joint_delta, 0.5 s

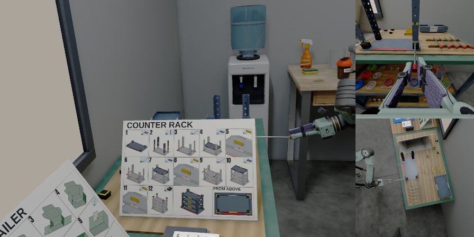R joints -15 109 114 136 154 104 -128, 686 -231 63, 95 0 -30, 0 -100 0, 13. Torso joints 617. Base. Camera 895 1106 627, 20 -92 -33, -98 -18 -7

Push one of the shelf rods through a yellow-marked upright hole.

R493502501485505481508487 B500500500
